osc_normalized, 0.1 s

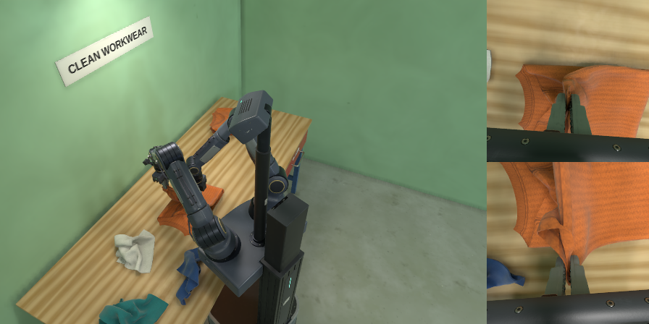R 352 38 971, 0 0 -100, 34 -94 0, 6. L 540 107 969, 0 0 -100, 34 -94 0, 6. Base. Camera -555 621 2184, 52 -52 -68, -71 -70 -1

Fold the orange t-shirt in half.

[-0.022, 0.038, -0.054, 0.000, 0.000, 0.000, 0.88, -0.015, 0.037, -0.060, 0.000, 0.000, 0.000, 0.87, 0.000, 0.000, 0.000]
